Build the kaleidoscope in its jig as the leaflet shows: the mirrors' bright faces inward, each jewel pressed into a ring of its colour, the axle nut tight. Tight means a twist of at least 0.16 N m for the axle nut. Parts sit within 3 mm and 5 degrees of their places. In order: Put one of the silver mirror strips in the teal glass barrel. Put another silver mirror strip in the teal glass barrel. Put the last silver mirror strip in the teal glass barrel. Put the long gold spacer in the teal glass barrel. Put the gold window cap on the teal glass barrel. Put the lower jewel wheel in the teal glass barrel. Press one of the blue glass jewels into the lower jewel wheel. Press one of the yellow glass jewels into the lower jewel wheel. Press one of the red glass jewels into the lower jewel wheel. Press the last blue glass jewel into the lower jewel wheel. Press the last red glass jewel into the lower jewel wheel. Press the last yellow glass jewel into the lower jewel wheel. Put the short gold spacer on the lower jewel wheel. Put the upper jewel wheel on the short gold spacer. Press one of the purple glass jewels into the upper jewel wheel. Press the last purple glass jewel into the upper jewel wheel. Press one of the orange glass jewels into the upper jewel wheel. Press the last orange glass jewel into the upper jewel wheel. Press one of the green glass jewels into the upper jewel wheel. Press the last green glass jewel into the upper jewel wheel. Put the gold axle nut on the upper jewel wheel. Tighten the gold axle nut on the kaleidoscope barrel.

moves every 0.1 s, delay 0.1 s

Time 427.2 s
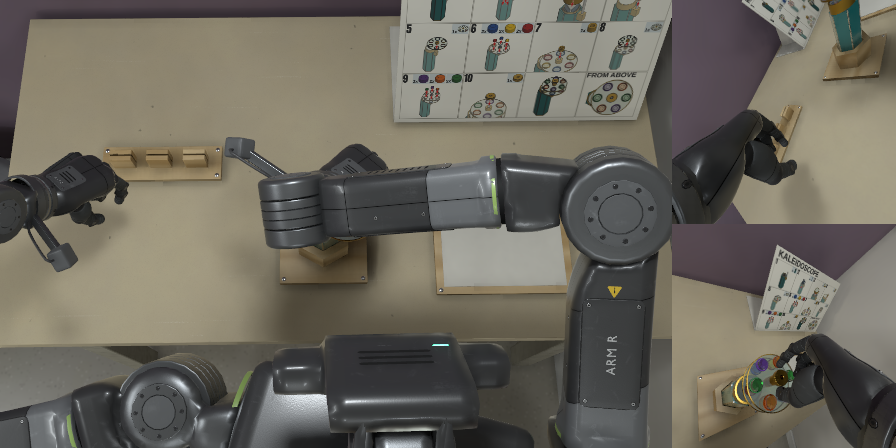C573 R507717328501600500565499576012t503529625i526567626m506544570r490541562l479541556e566650300 L418741330499600499434499425013t515473625i515433625m507456574r490460566l479461560e381702240

Rt506511499i496489498
Rt510512499i494489497
Rt510506500i495493498
Rt510506500
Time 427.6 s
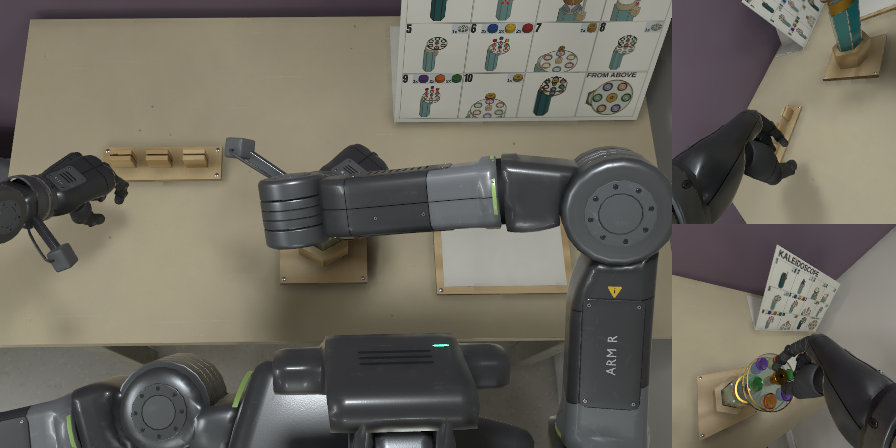C573 R507717328501600500565499576000t501537624i528558625m506544570r490541562l479541556e566650300 L418741330499600499434499425013t515473625i515433625m507456574r490460566l479461560e381702240

Rt511506499i495494497
Rt511507498i494494497
Rt512507497i493493497
Rt512508497i494492497
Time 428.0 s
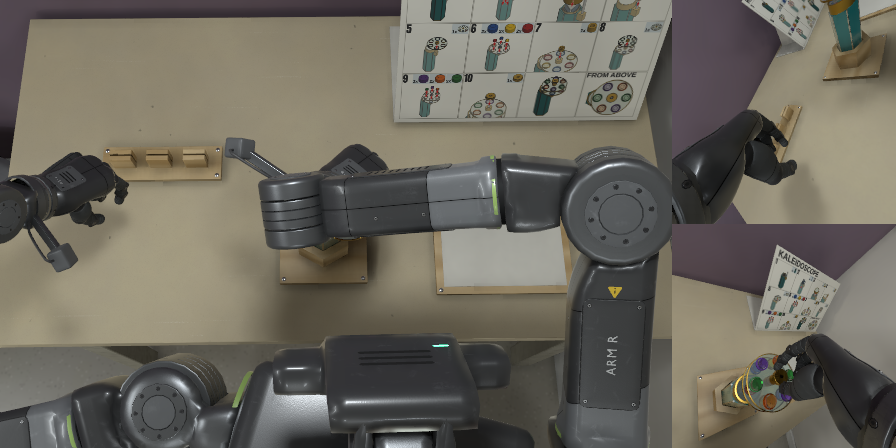C573 R507717328501600500565499576004t504534625i525561626m506544570r490541562l479541556e566650300 L418741330499600499434499425013t515473625i515433625m507456574r490460566l479461560e381702240

Rt512510497i495492497
Ri496491497
Rt509513496
Rt504500499i497502500
